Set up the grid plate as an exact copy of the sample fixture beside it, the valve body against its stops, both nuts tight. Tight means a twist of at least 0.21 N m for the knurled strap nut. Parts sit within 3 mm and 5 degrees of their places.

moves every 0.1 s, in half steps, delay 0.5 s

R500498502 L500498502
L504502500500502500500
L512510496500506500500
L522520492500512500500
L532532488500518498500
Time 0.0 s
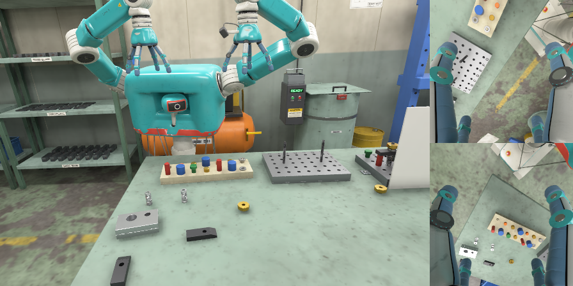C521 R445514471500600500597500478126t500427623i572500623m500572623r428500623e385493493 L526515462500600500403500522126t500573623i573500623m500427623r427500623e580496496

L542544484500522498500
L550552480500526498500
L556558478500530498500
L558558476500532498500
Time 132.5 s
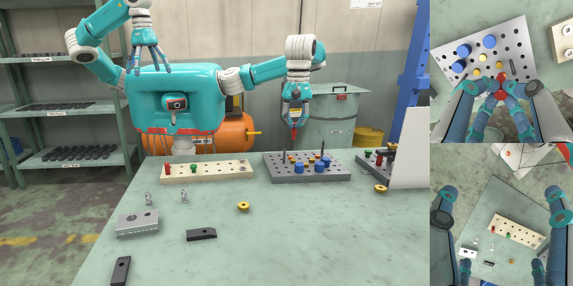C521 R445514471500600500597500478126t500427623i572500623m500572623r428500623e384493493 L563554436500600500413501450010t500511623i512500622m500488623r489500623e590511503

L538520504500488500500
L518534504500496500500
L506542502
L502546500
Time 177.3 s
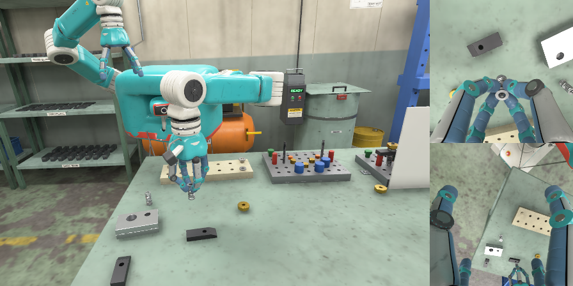C521 R428514454500600500593500464126t500427623i572500623m500572623r428500623e371493484 L489566379501600500414501448010t500512623i511500622m500489624r488500623e537524429

L584490554502492500500
L582490556502494500500
L580490556500494500500
L582488554500494500500
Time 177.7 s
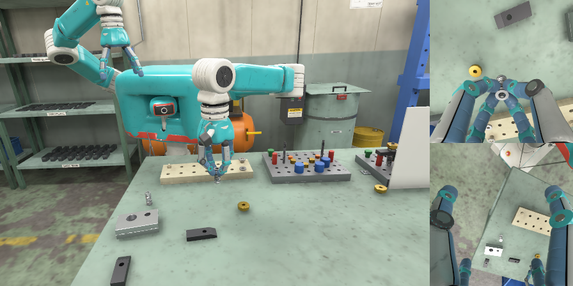C521 R428514454500600500593500464126t500427623i572500623m500572623r428500623e371493484 L504564388500600500416500445009t500512623i511500622m500489624r488500623e555522439

L584488552502494500500
L586488554502494500500
L584488554500494500500
L584486552500494500500
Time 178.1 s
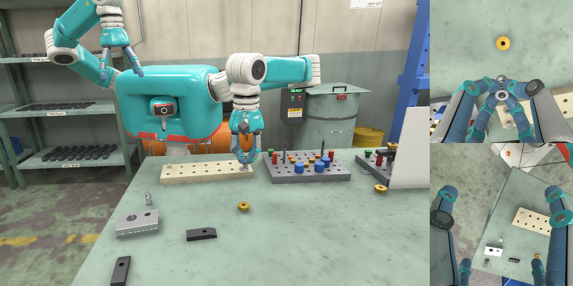C521 R428514454500600500593500464126t500427623i572500623m500572623r428500623e371493484 L522563400500600500419500441009t500512623i511500622m500489624r488500623e570517454

L584486554500494500500i487500493e518470586
L582486552500494500500
L582488552500494500500
L582490552502492500500
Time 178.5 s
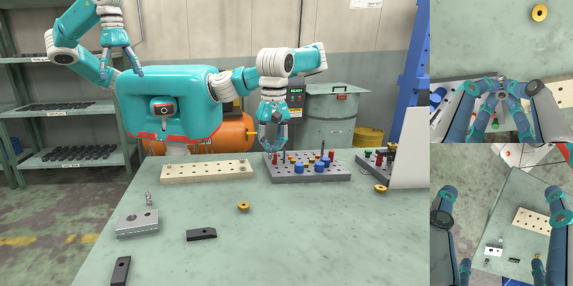C521 R428514454500600500593500464126t500427623i572500623m500572623r428500623e371493484 L540561411500600500422500437009t500512623i511500622m500489624r488500623e579509473

L580490550502492500500
L580490550500494500500
L574490546500496498500
L564492538500496498500
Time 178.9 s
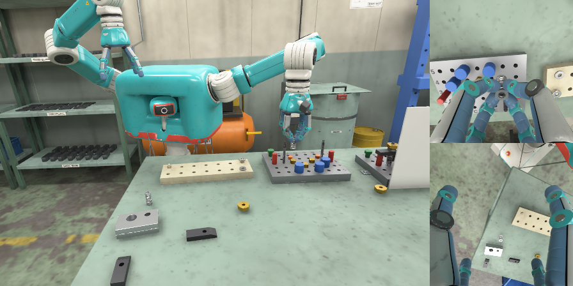C521 R428514454500600500593500464126t500427623i572500623m500572623r428500623e371493484 L560559424500600500425500433009t500512623i511500623m500489624r488500623e581503492

L548496530500496500500
L534500522
L518508514500498500500
L504512506
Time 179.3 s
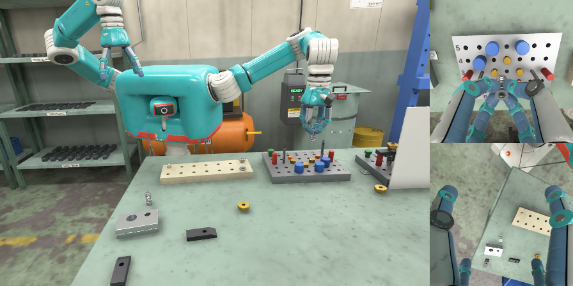C521 R428514454500600500593500464126t500427623i572500623m500572623r428500623e371493484 L575557433500600500428500430009t500512623i511500623m500489624r488500623e580499506

L498508502
hold
L500498500
hold
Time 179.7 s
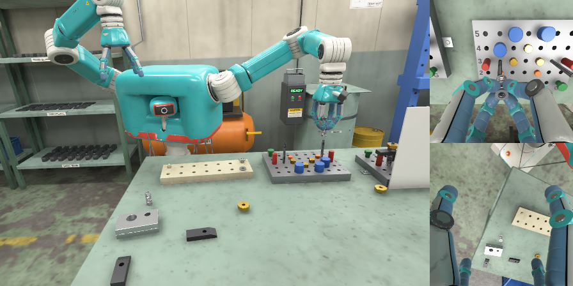C521 R428514454500600500593500464126t500427623i572500623m500572623r428500623e371493484 L583558438500600500430500429009t500512623i511500623m500489624r488500623e580498511

hold
Li487501493m499517490r515501491
hold
L500498502502500500500
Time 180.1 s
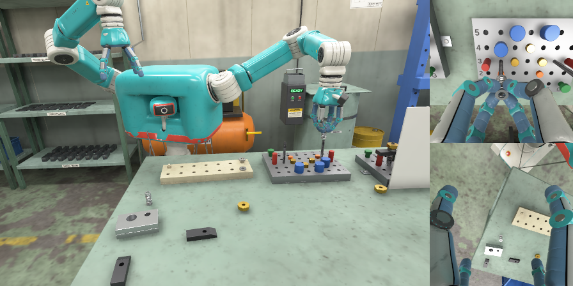C521 R428514454500600500593500464126t500427623i572500623m500572623r428500623e371493484 L583560438500600500430500429009t500512623i511500623m500489624r488500623e580498511

L502500502504500500500
L502502502504500502500
L500502502
L500502502
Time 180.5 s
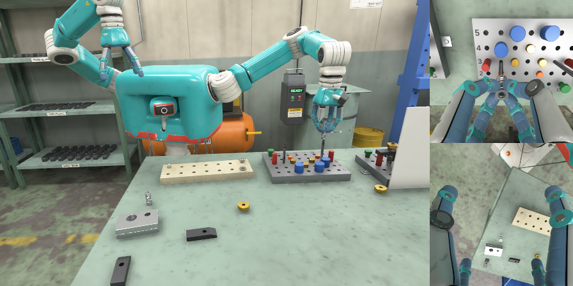C521 R428514454500600500593500464126t500427623i572500623m500572623r428500623e371493484 L583560438500600500430500429009t500512623i511500623m500489623r488500623e580498510

L500504500
L500504500
L502502500502500500500
hold
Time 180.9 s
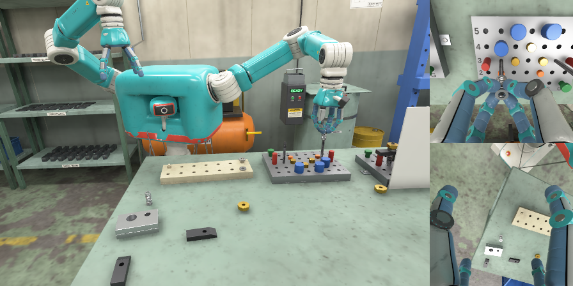C521 R428514454500600500593500464126t500427623i572500623m500572623r428500623e371493484 L583561439499600503430501429009t500512623i511500623m500489623r488500623e580498509

hold
L500496502
Li487501493m499516490r515501492
L500502502e504508502
